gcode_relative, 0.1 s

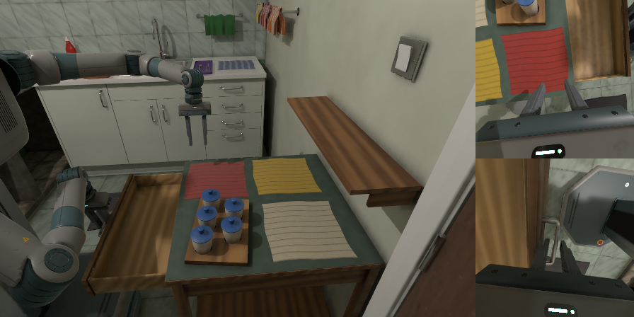R 295 25 688, 4 18 -98, -100 1 -4, 28. L 660 261 896, 0 -21 -98, -100 -1 0, 50. Base. Camera 764 -714 1437, 5 84 -54, 100 -8 -2

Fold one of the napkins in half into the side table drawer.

T1 G91 G1 X-0.8 Y-0.7 Z6.1 A-0.1 B0.1 C0.4 S27.8
T2 G91 G1 X0.5 Y0.5 Z-0.7
